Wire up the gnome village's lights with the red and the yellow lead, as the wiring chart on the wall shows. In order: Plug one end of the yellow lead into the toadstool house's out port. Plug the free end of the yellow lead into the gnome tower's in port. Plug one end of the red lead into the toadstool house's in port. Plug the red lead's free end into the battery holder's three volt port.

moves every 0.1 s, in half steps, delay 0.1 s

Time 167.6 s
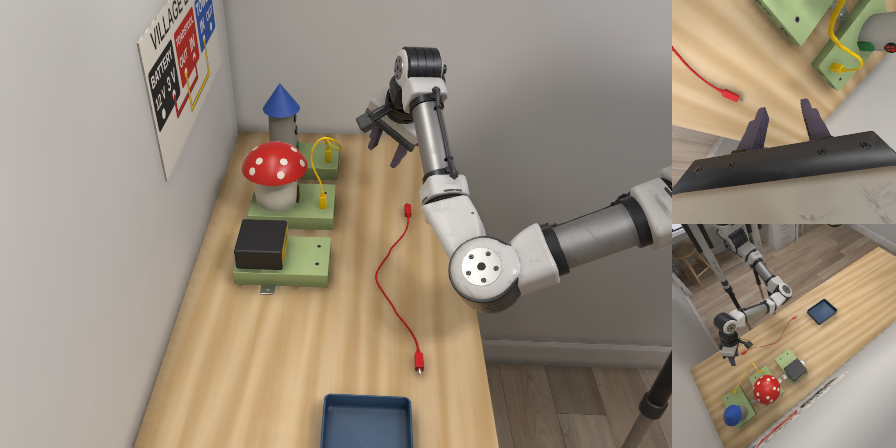C539 R527665506483592534425466557046e556649406

R518510466521480476500
R517510468521478476500e542550464
R518510469522478477500e546550465
R518512466522478477500
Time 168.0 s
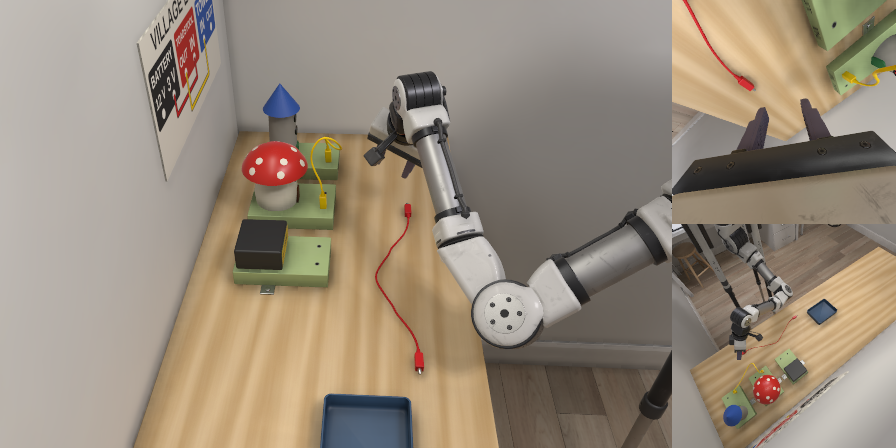C539 R531667499493588547412472539046e564660399

R518514466522478477500
R515514466522478477500
R516514469522480477500
R516516469521480476500
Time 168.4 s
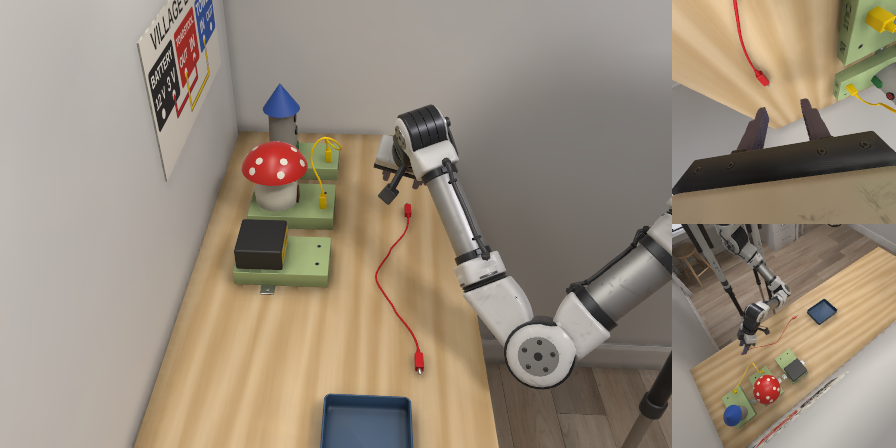C539 R535669492498580560403483520046e576672393

R516518469520480477500
R514520468517482480500
R511514476512488487500
R504508488505494494500
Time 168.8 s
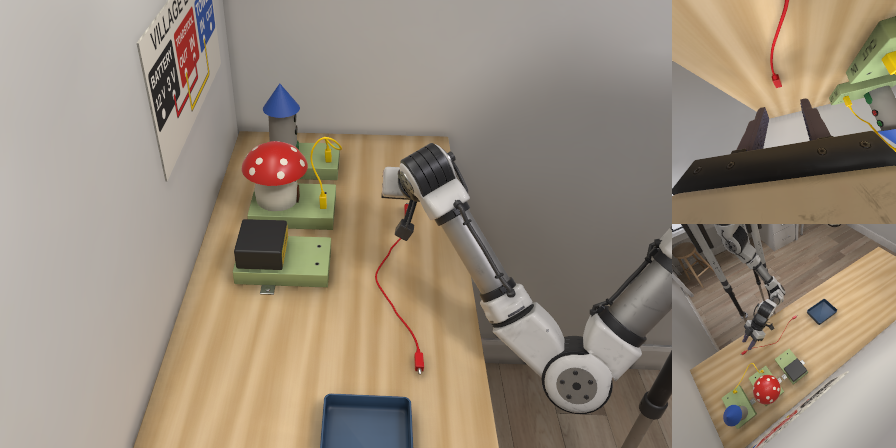C539 R538673485501570571400497504046e591683392

R501502498
hold
hold
R500512513500502500484
